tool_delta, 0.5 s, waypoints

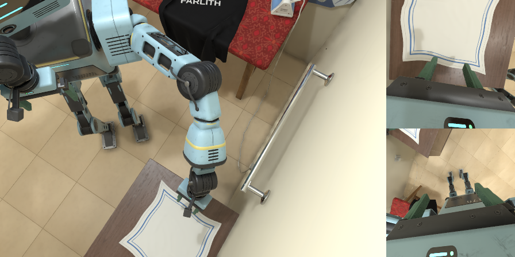R -371 706 283, 0 100 0, -97 0 -22, 110. L -25 1100 35, -25 91 -32, -80 -1 60, 62. Camera 1981, 0 96 28, 100 0 0

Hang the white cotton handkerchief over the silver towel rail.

R500500500 L501497505501501498498
